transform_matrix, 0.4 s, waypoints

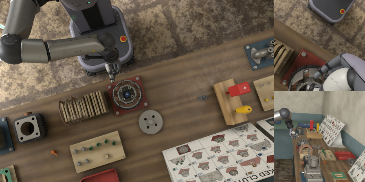R 447 26 123, 85 -20 -49, -44 26 -86, 5, tips 13 26 104, 13 52 105, 5 36 61, -8 34 55. Base. Camera 630 71 1122, -11 3 -99, 30 96 0
matrix: -0.297 -0.442 0.847 0.447 -0.946 0.257 -0.198 0.026 -0.130 -0.860 -0.494 0.123; gripper: 0.005; thumb: 0.013 0.026 0.104; index: 0.013 0.052 0.105; middle: 0.005 0.036 0.061; ring: -0.008 0.034 0.055
base: 0.000 0.000 0.000

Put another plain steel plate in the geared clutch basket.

matrix: -0.546 -0.529 0.650 0.461 -0.831 0.438 -0.342 -0.009 -0.104 -0.727 -0.679 0.144; thumb: 0.013 0.025 0.105; index: 0.012 0.051 0.106; middle: 0.005 0.037 0.061
